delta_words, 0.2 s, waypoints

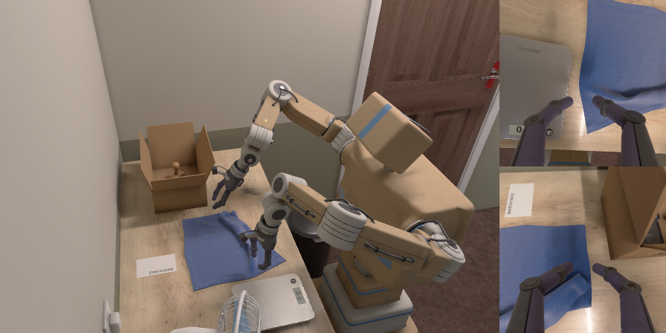R -112 985 1117, -53 85 -6, -12 0 99, 29, tips 0 -23 146, 0 23 146. L 37 988 852, -18 98 4, -42 -11 90, 29, tips 0 23 146, 0 -23 147. Camera 1071, 1 59 80, 100 -1 0

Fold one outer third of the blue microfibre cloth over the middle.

R right 14 up 1 away 5 tipaway 1 ccw 8 tipright 5 open 1t500501500i500499500 L right 26 down 2 away 20 tipaway 4 ccw 5 tipright 6 open 1t500500500i500501500
